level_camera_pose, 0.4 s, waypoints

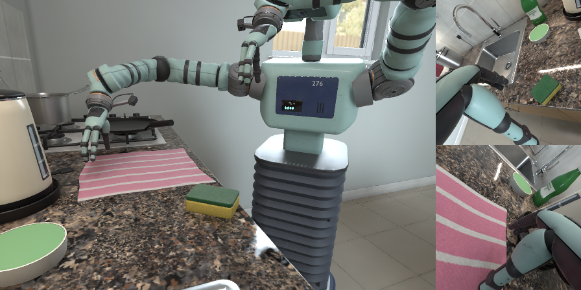R -298 207 631, 1 100 -3, 0 -3 -100, 81, tips 13 -10 103, 18 89 104, 3 90 105. L 71 16 567, 0 100 0, 42 0 91, 81, tips 13 10 103, 18 -89 104, 3 -90 105. Camera 266, 1 28 96, 100 -2 0
R425552408501600497500497400081t500500500i500500500m500500500 L518504392500600500542500591081t500500500i500500500m500500500

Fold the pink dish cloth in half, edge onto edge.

Rt500504501i500497501m500497500 L514506393491599508531496595079t500495501i500503500m500503500
